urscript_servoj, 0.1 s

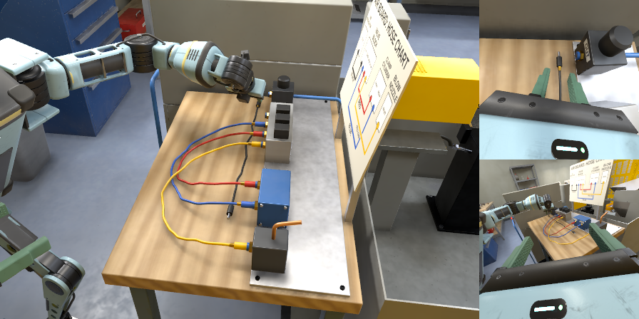R joints 72 28 -6 125 -84 69 -20, 471 -106 259, 22 97 -7, 97 -22 6, 110. L joints 115 73 -80 78 -136 97 95, 510 704 65, -4 68 -73, 100 5 0, 35. Torso joints 293. Base. Camera 920 -319 700, -32 71 -63, 91 41 1
servoj([1.2648, 0.4822, -0.1068, 2.1819, -1.4683, 1.2119, -0.3511]) # right
rq_move(0) # right
servoj([2.0110, 1.2709, -1.3891, 1.3692, -2.3665, 1.6858, 1.6600]) # left
rq_move(173) # left
set_torso([0.293])
set_base([0.000, 0.000, 0.0000])

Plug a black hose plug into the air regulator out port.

servoj([1.2658, 0.4814, -0.1083, 2.1818, -1.4698, 1.2117, -0.3502]) # right
servoj([1.9946, 1.2714, -1.3913, 1.3334, -2.3683, 1.6454, 1.6464]) # left
set_base([0.000, 0.000, 0.0001])
